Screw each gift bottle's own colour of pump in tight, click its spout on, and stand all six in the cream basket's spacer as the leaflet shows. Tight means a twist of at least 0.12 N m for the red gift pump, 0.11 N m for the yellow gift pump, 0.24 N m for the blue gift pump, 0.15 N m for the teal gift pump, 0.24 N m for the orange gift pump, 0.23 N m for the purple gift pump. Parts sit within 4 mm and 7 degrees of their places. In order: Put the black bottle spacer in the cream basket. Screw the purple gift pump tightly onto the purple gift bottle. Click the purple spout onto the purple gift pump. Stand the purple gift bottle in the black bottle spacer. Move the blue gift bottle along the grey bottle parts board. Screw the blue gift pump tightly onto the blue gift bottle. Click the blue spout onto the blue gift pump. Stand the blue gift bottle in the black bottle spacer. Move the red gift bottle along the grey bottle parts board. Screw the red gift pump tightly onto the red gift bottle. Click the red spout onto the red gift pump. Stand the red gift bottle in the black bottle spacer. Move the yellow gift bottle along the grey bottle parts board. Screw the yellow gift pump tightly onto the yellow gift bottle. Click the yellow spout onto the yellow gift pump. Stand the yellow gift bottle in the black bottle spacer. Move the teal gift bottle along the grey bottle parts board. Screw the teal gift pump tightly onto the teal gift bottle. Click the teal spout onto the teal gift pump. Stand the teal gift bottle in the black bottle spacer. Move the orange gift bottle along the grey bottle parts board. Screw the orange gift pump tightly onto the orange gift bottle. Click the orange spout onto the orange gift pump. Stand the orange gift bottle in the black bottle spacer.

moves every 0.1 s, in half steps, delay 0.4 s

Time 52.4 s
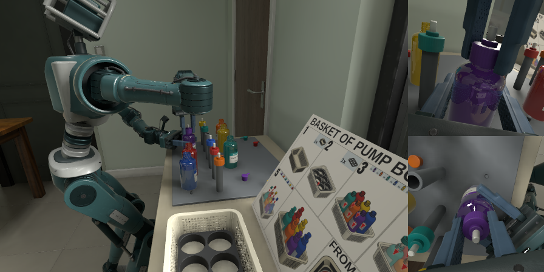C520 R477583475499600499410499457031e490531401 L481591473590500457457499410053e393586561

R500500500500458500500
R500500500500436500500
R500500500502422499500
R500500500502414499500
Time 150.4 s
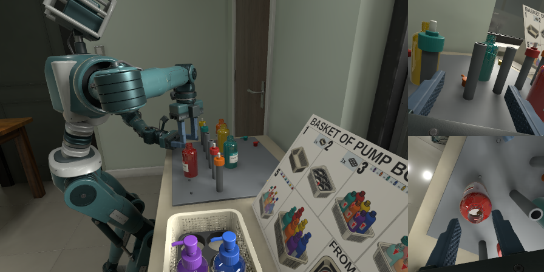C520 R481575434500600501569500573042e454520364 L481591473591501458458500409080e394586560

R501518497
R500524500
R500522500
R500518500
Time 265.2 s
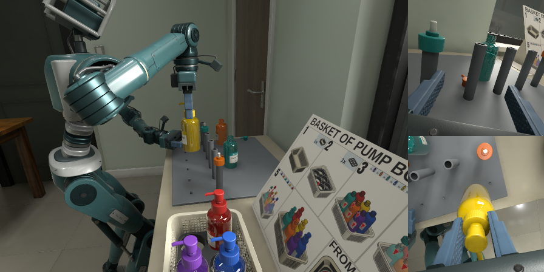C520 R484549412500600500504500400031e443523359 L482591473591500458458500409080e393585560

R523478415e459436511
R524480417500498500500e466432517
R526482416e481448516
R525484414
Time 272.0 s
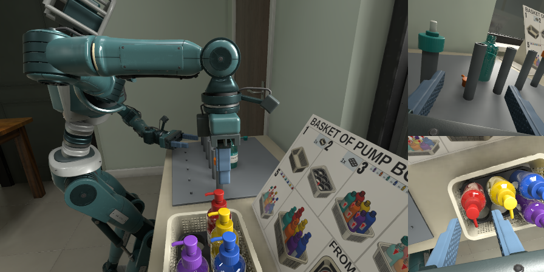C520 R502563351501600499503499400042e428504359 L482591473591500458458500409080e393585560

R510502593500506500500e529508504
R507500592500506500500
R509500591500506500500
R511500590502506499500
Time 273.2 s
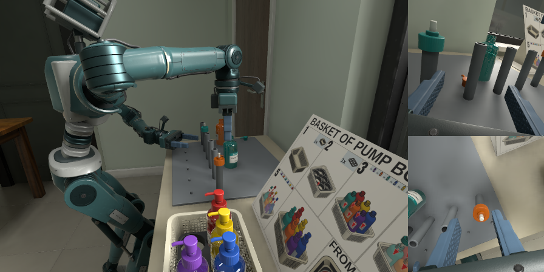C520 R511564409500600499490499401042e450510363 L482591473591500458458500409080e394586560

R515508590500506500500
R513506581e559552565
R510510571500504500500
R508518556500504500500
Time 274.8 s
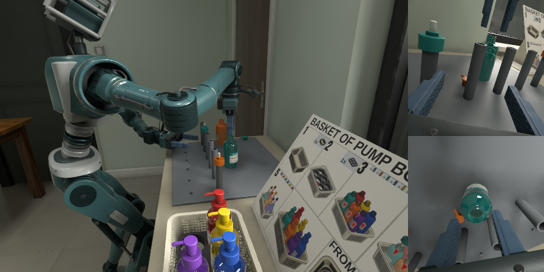C520 R518575448500600500481500402042e480538386 L482591473591500458458500409080e394586560

R500524500
R500522500
R500518500
R500514500
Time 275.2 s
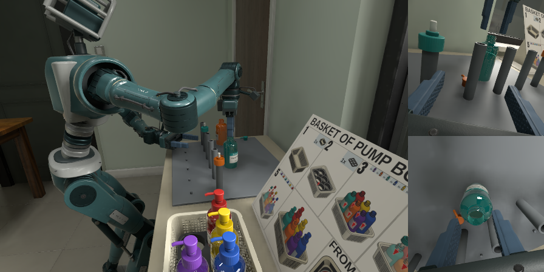C520 R518577448500600500481500402042e480538385 L481591473591500458458500409080e394586560

R498510501
hold
hold
R500500500500502500460
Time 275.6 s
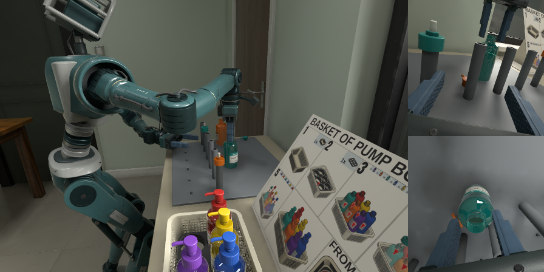C520 R518581448500600500481500402042e479539385 L481591473591500458458500409080e394586560

R500500500500502500460
R500500500500500500462
hold
hold
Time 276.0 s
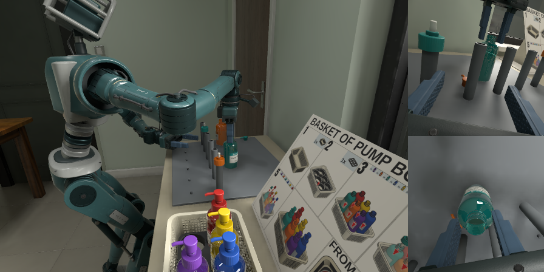C520 R517582448500600500481500402042e479539385 L481591473591500458458500409080e394586560

hold
hold
hold
R500488500500496500500
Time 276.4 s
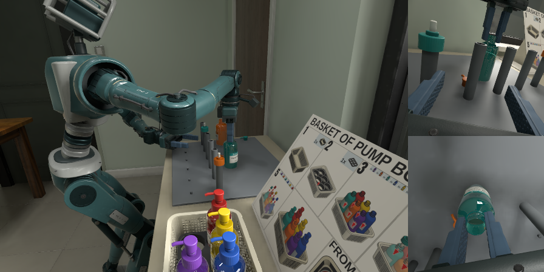C520 R517582448500600500480500402024e479539385 L481591473591500458458500409080e394586560

R502474499500490500500
R500460500500484500500
R500452500500480500500
R500448500500474500500
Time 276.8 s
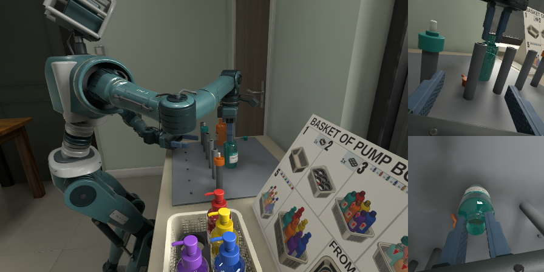C520 R517582448500600500480500402023e479539385 L481591473591500458458500409080e394586560

R498450501500468500500
R500450500500466500500
R500448500500464500500e509484509
R500448500500464500500
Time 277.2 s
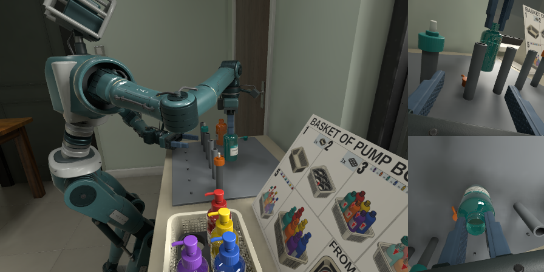C520 R517573448500600499493499400023e480538386 L482591473591500458458500409080e394586560

R500448500499464498500e508474507
R500450500500464500500
R500452500500466500500e506466504
R497460504500466500500e504462498
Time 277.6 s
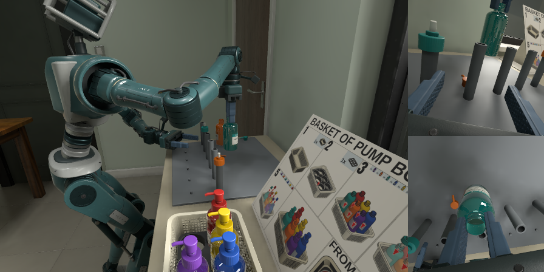C520 R517562448500600499519499402023e482536388 L482591473591500458458500409080e394586560

R495464503502466499500e501466497
R487478506500466500500e499476498 Le497498499
R481492511500466500500
R478500515500464500500
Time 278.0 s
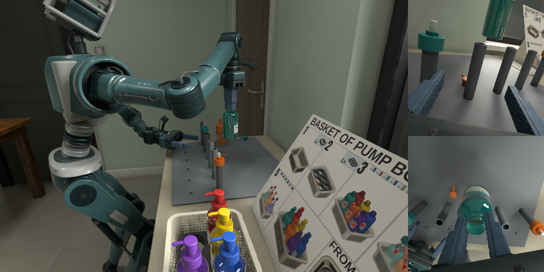C520 R517552448501600499544499410023e484530390 L482591473591500458458500409080e394586560

R478498515500464500500
R478498515500466500500
R478498515500464500500
R479498512500464500500e501492502 Le500502500
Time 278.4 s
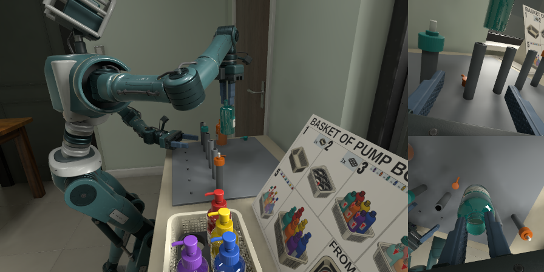C520 R515548450501600500566499425023e484525389 L482591473591500458458500409080e393586560

R479498512500464500500
R479498512501466502500
R478500515501466502500e502494504
R478500515500466500500
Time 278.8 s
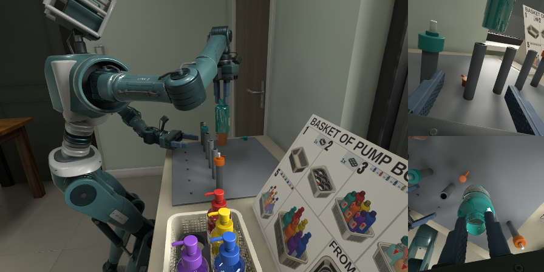C520 R510548453501600500584499445023e484525390 L482591473591500458458500409080e393586560

R478498515500464500500
R479498512500464500500
R479498512500464500500
R479500512500466500500
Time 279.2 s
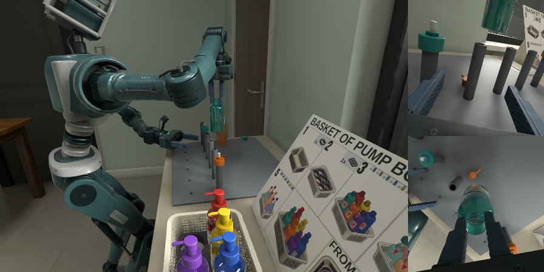C520 R506548456500600500595500469023e485524391 L482591473591500458458500409080e393586560

R480500514500466500500e503492505
R478500515500464500500
R478498515500464500500
R478498515500466500500e504494507
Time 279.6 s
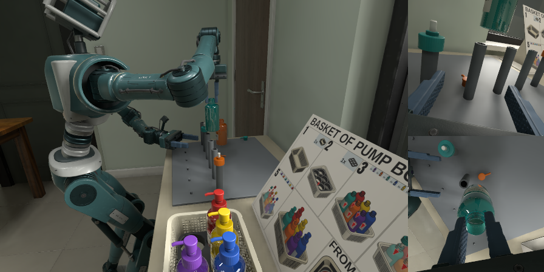C520 R501548459501600500600499495023e485523392 L482591473591500458458500409080e393586560

R480498514500466500500
R479498512500464500500
R479498512501464502500
R479500512501464502500e504492507
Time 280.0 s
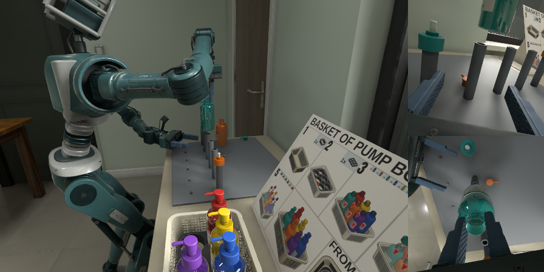C520 R497548462501600500598499521023e486522394 L482591473591500458458500409080e393586560

R479498512500466500500
R478498513499466498500e504486507
R478498513500466500500
R479498512500464500500
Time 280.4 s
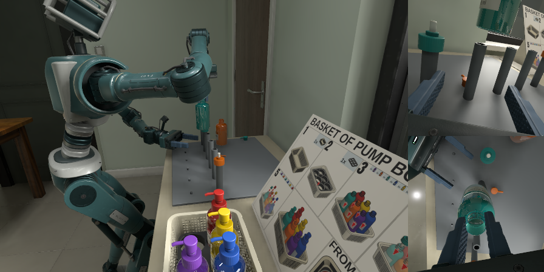C520 R493548465500600501589500546023e487522395 L482591473591500458458500409080e394586560

R479500512500464500500
R479502512500466500500
R479500512501466502500e503492512
R479500512500464500500e502484508
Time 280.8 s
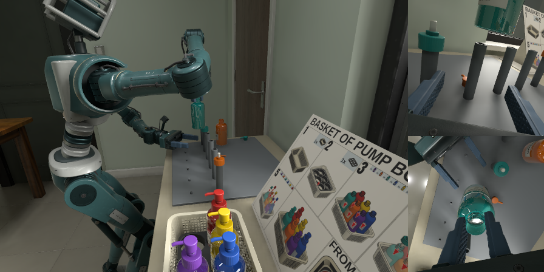C520 R488548468500600501574499567023e488519397 L481591473591500458458500409080e393586560

R479498512500464500500
R478498515500464500500
R480500514500466500500
R482504513500466500500
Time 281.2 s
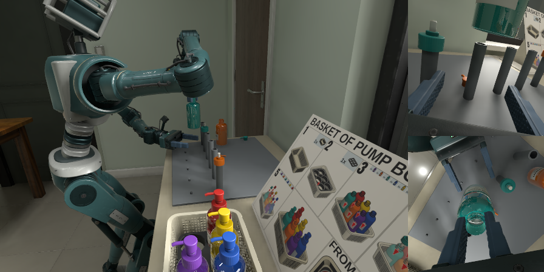C520 R484549471500600501554500584023e489519400 L482591473591500458458500409080e393586560

R485510510500464500500
R489522505500464500500
R495536503500464500500
R498540501501466502500
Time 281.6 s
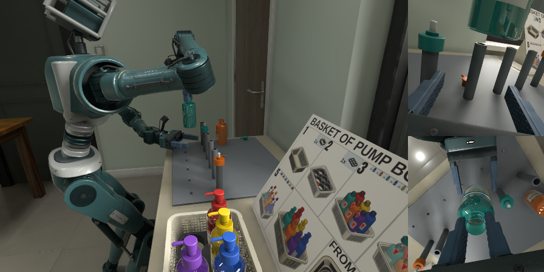C520 R479549474500600501530499595023e491517403 L482591473591500458458500409080e393586560

R500542500500466500500e498516492
R500540500500466500500
R498542501500464500500
R500546500500466500500
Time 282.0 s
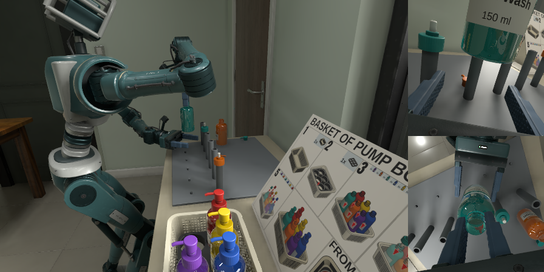C520 R477555475500600501503499600023e491520404 L482591473591500458458500409080e393586560

R502548499500470500500
R502552499500482500500
R503556501500492500500
R501552502
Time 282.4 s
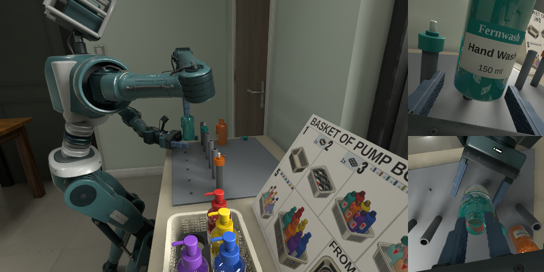C520 R477564475499600501478499597023e491524403 L482591473591500458458500409080e393586560

R500544500e497510495
R499532498
R497520499
R498510501
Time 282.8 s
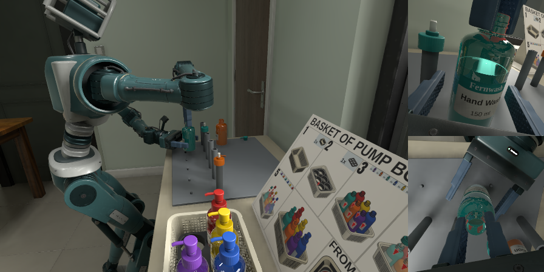C520 R478576475499600501466499594023e490529401 L482591473591501458458500409080e393586560

hold
hold
hold
L500500500500500500460
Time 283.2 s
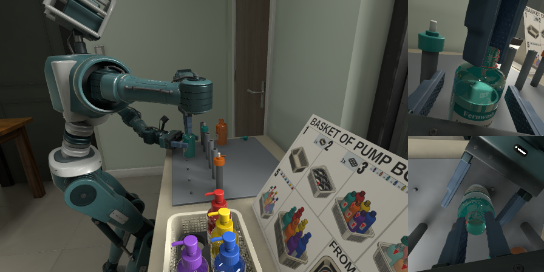C520 R478582475499600501466499594024e490531401 L482591473591500458458500409080e393586560

L500500500500500500460
L500500500500500500460
L500500500500500500460
L500500500500500500460
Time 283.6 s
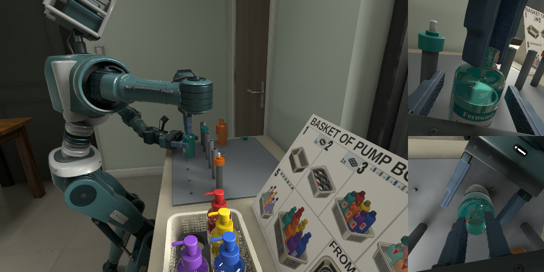C520 R478582475499600500466499594023e490531401 L481591473591500458458500409080e393586560

L500500500500500500460
R500502500 L500500500500500500490
L500500500500500500490
R500502500500500500522 L500500500500500500490
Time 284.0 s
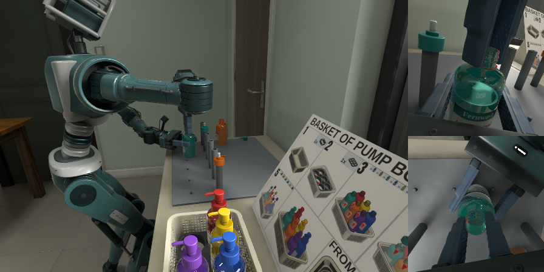C520 R478582475499600500466499594023e490531401 L482591473591500458458500409052e393586560

hold
hold
hold
hold
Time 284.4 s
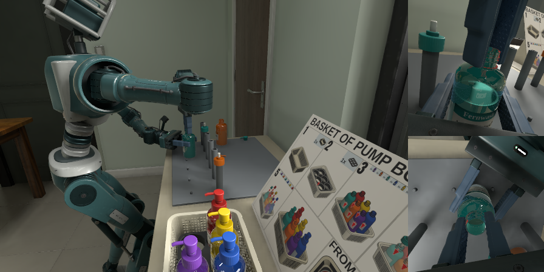C520 R477582475499600500466499594023e490531401 L482591473591500458458500409052e393586560

hold
R500498500
R500490500500498500500
R502478499500494500500
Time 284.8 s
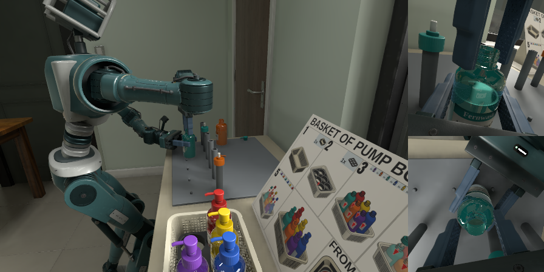C520 R477582475499600500466499594045e490531401 L482591473591500458458500409052e393586560

R502462499500492500500
R503454501500490500500
R507458505500480500500
R517470512500472500500
R523484515500468500500
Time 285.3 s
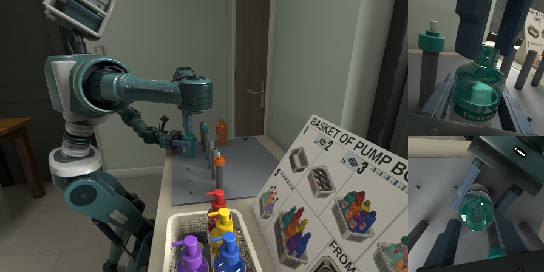C520 R478579475499600500464499593045e490530401 L482591473591500458458500409052e393586560

R527496518500468500500
R529500519500466500500
R529500519500466500500
R529500519500466500500
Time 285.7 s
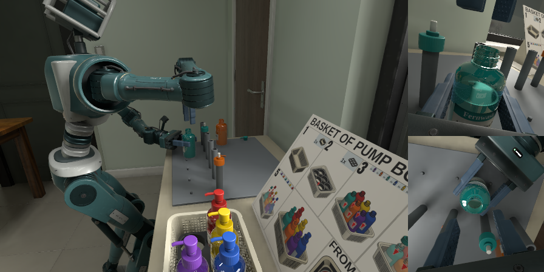C520 R480571477499600501449499586045e491527402 L482591473591500458458500409052e393586560

R529500519500468500500
R528500520500468500500
R527500518499468498500e506494517
R526508516501468497500
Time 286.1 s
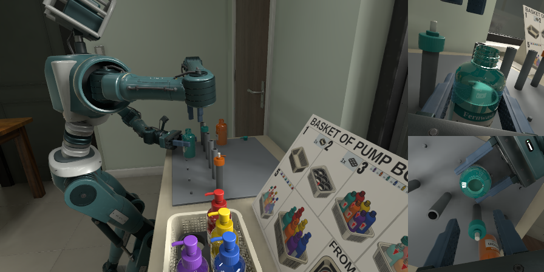C520 R486571481499600500429499571045e492528406 L482591473591500458458500409052e393586560

R522518514502472499500
R515534508500482500500
R506546504500490500500
R500546500
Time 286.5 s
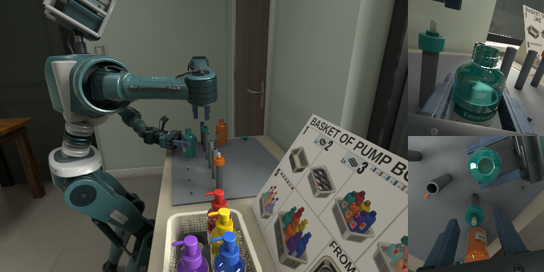C520 R492571485499600499414500552045e494528410 L482591473591500458458500409052e393586560

R498540496500498500500
R499528498500498500500
R500520500500498500500
R500512500
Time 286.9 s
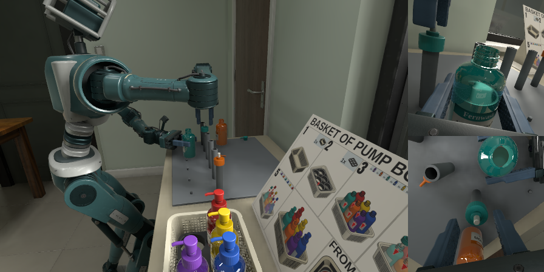C520 R495579486499600500409499541045e494530411 L482591473591500458458500409052e393586560

hold
hold
hold
R499500503
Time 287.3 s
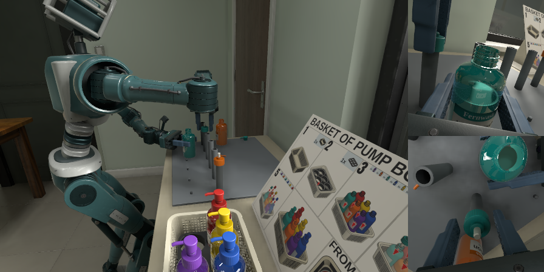C520 R494584486499600500408499540045e494533410 L482591473591500458458500409052e393586560

R497500504500500500494
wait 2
R500500500500500500494
hold
R500500500500500500494
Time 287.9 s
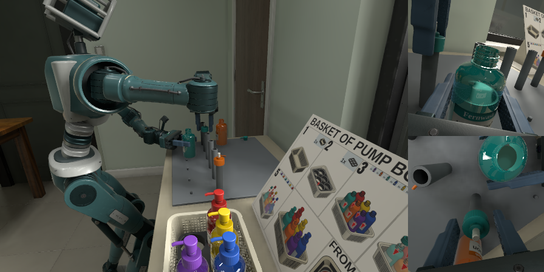C520 R494585486499600500408499540045e494533411 L482591473591500458458500409052e393586560

hold
hold
R500498500
R501484502500500500494
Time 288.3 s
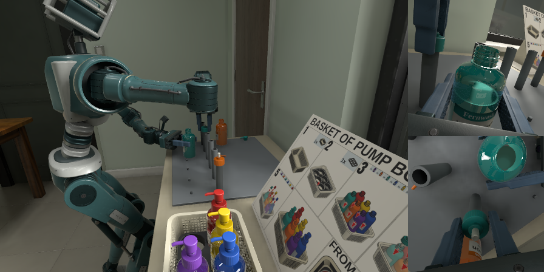C520 R494585486499600500408499540033e494533411 L482591473591500458458500409052e393586560

R501468502
R500448500
R500432500
R501422502
R501416502
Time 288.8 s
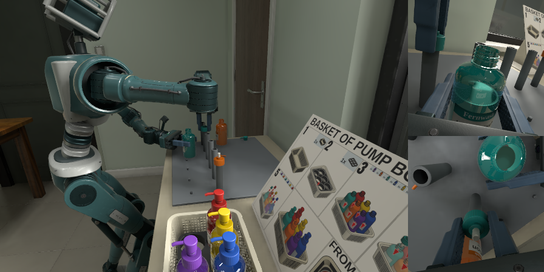C520 R494583486499600500408499540031e494533411 L482591473591500458458500409052e393586560

R500414500e502460508
R496416497500498500500
R485434487500488500500e496462497
R472458480500478500500e493468486
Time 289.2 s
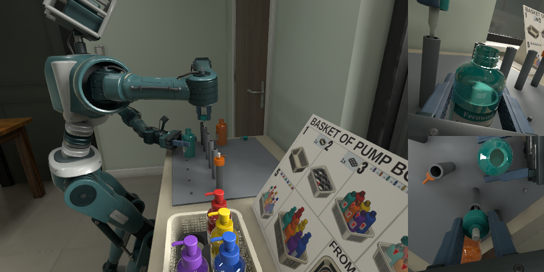C520 R494570486499600500408499540031e494528412 L482591473591500458458500409052e393586560

R462482472500472500500
R456498470498468501500
R455502473498466501500
R459504476500470500500
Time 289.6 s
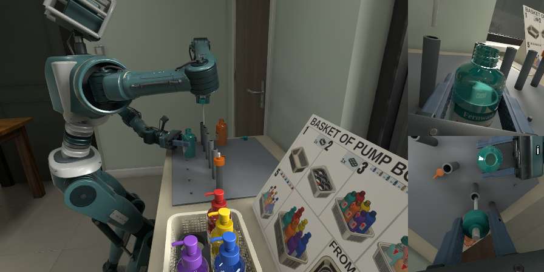C520 R493553486499600500407499536031e494520413 L482591473591500458458500409052e393586560

R465502479500474500500
R471502481501478502500
R480500487500484500500
R487500491500490500500
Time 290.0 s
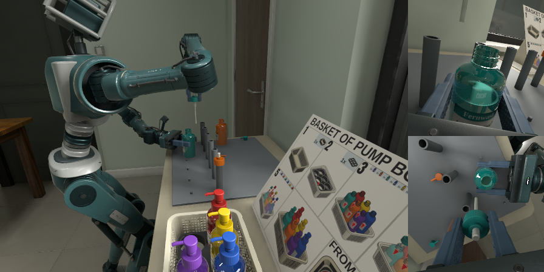C520 R484551480499600499401500514031e493518408 L482591473591500458458500409052e393586560

R493500495498494501500e498494496
hold
R500500500500500500500
hold
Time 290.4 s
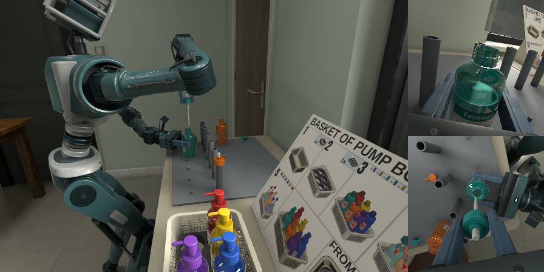C520 R478551476500600500400500499031e492519405 L482591473591500458458500409052e393586560

R502502499
R501510502
R501522502
R500538500
R502548499
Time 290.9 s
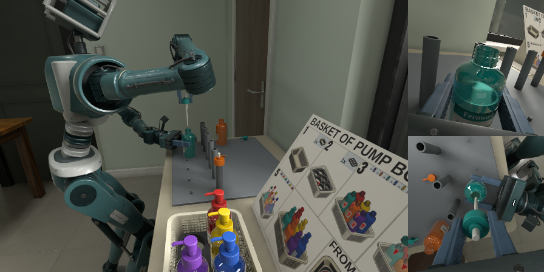C520 R477551475499600499400499495031e491518405 L482591473591500458458500409052e393586560

R500556500
R500558500
R500558500
R498554501
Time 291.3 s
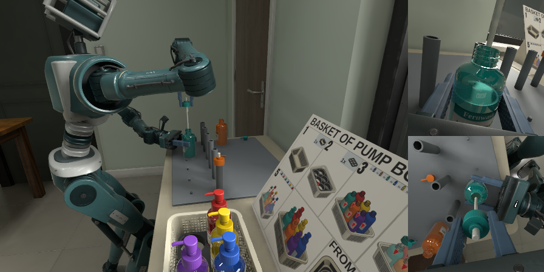C520 R477556475499600499400499495031e491520404 L482591473591500458458500409052e393586560

R498544501
R500536500
R500526500e498502496
R500520500 Le505496502
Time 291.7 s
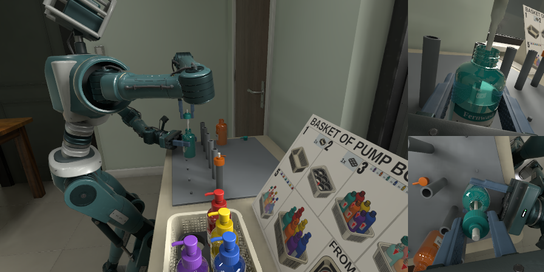C520 R477568475499600499400499495031e491525402 L482591473591500458458500409052e393586560

hold
R500504500
hold
hold
